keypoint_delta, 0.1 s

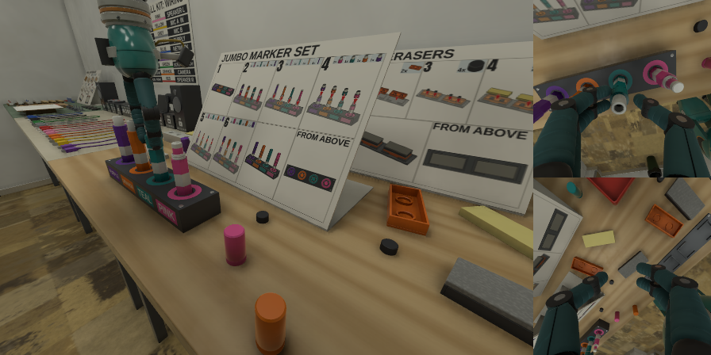R 313 -37 167, 1 100 0, 2 0 -100, 39, tips 0 -29 145, 12 28 146, -12 28 146. L -187 86 352, -1 100 0, 54 0 -84, 31, tips 0 25 145, 12 -23 146, -12 -24 147. Base. Head 40 25. Camera 206, 0 42 91, 100 0 0

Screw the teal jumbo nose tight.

R500500500500501505500501496t500500500i500500500m500500500 L501500501521500516479500484t500500500i500500500m500500500 B500500500 E499500
